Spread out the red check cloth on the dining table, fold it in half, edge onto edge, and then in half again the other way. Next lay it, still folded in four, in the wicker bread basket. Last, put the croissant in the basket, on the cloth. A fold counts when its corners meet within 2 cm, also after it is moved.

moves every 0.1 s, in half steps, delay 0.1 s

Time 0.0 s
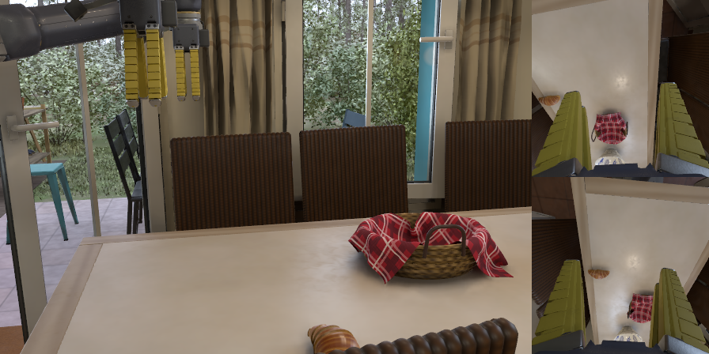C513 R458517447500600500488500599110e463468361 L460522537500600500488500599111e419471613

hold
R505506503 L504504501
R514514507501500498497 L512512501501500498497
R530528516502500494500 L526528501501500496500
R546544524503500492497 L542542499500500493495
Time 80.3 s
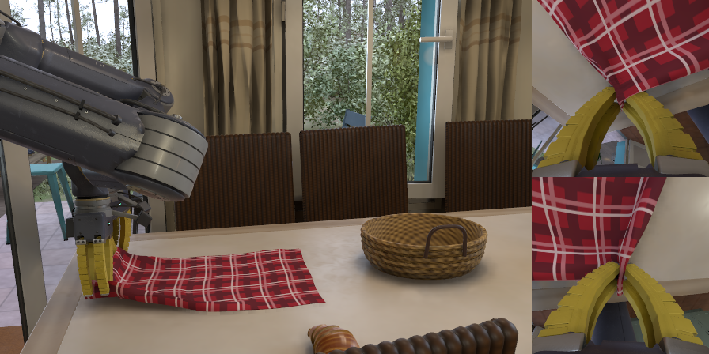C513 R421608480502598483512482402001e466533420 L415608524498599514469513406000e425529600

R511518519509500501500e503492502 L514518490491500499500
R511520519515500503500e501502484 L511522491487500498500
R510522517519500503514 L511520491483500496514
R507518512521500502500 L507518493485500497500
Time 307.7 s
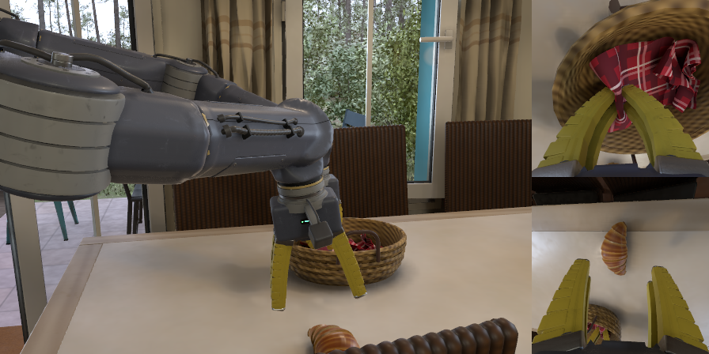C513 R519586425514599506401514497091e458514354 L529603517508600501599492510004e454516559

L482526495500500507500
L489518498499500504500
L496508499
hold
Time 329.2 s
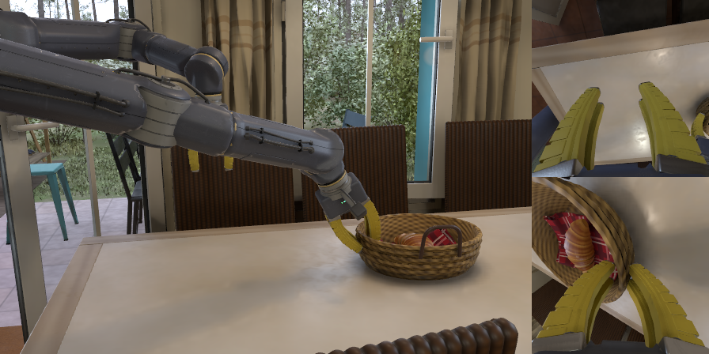C513 R553599519545587522412547494032e457523462 L467567565500600501599499512061e407489623

R498496499502500501508
R497494498
R495488497
R492482494
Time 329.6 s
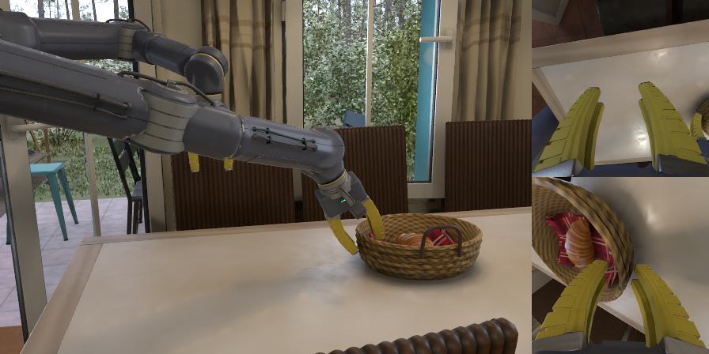C513 R553598518544587523412547494041e460523456 L467567565500600501599499512061e407489623

R486472493
R479458488
R471446483499500502505
R461442476498500503500
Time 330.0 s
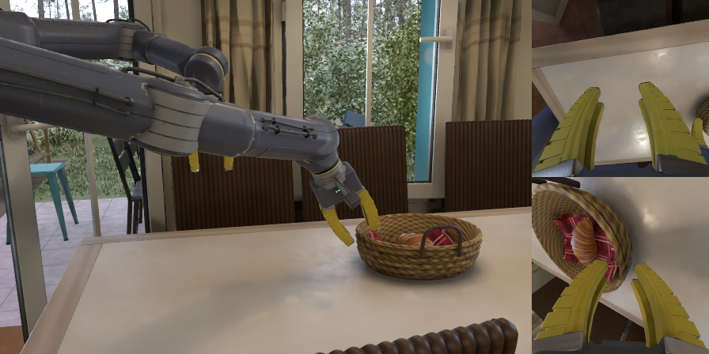C513 R549591517545586523412547494041e466522443 L467567565500600501599499512061e407489623

R451442469497498508514
R441440458495498511500
R436442448494500516515e525444423
R433452438492500519500
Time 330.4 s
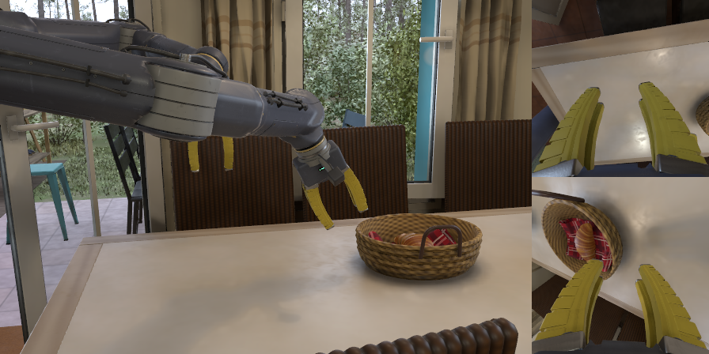C513 R539580510541589520410543492060e472514425 L467567565500600501599499512061e407489623

R434464426491500520506
R435476418489500519500
R435480410489500519505
R434484408491500520500
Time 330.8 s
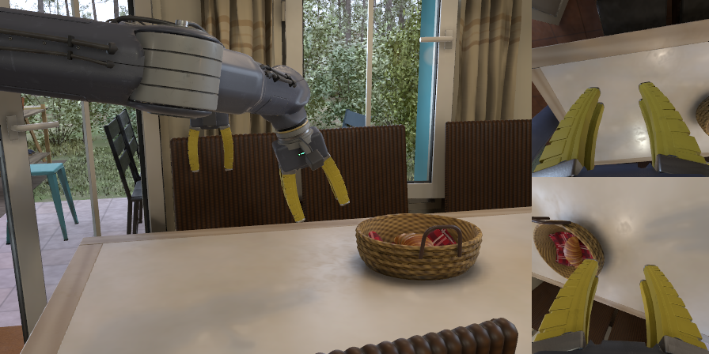C513 R523572492529595514405530490076e475504404 L467567565500600501599499512061e407489623

R436482409491500520505
R436484409490498522500
R436484409488498521506
R436484409489500519500
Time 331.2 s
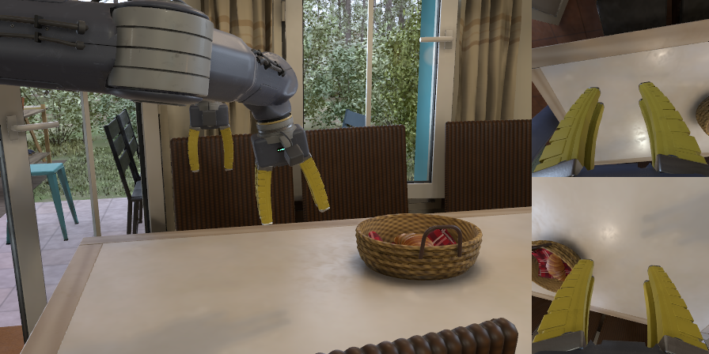C513 R511569476517598509402518489085e474500391 L467567565500600501599499512061e407489623

R444486422490500518500
R459488443493500514500
R476492467496500509500
R490498486
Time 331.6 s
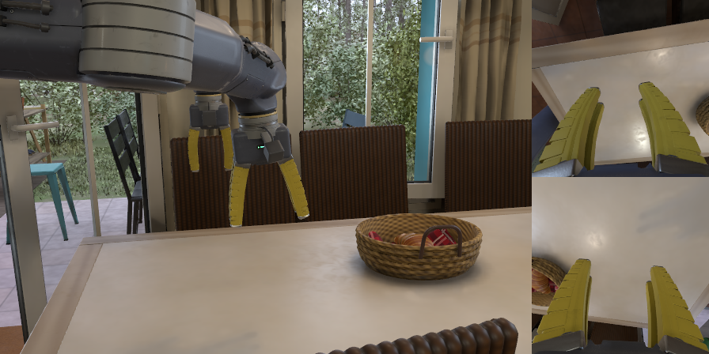C513 R500567461507600504401508488088e471495377 L467567565500600501599499512061e407489623

hold
hold
hold
hold
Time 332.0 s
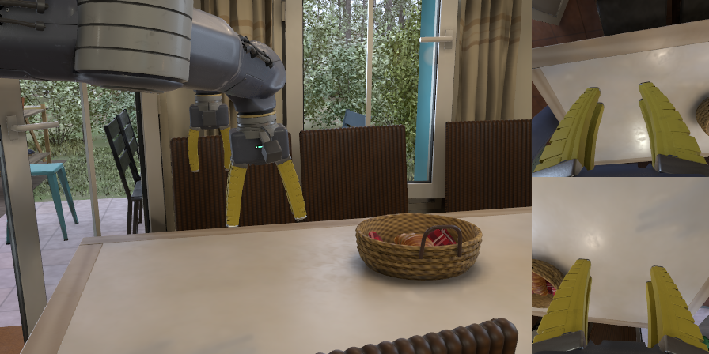C513 R500567460506600503401507488088e471495377 L467567565500600501599499512061e407489623

hold
hold
hold
hold
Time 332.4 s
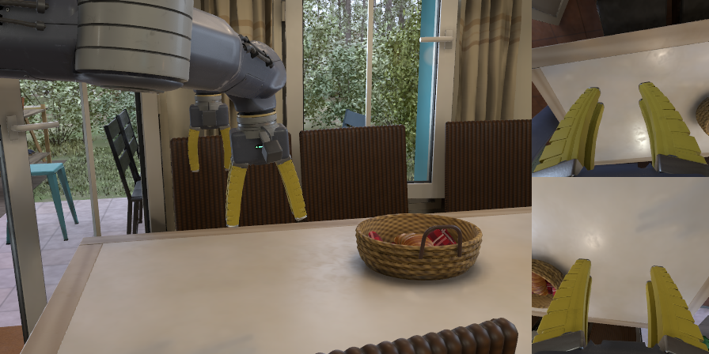C513 R500567460506600503401507488088e471495377 L467567565500600501599499512061e407489623

hold
hold
hold
hold
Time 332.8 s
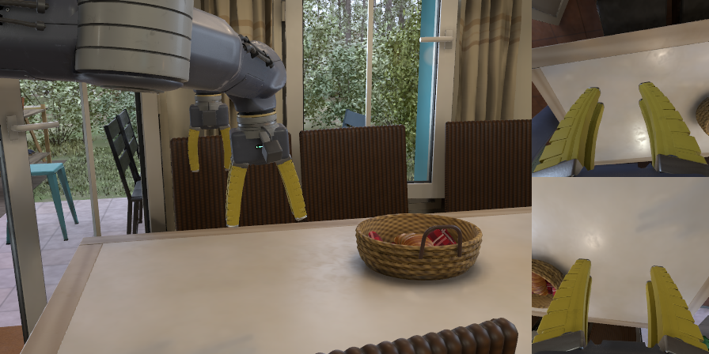C513 R500567460506600503401507488088e471495377 L467567565500600501599499512061e407489623

done
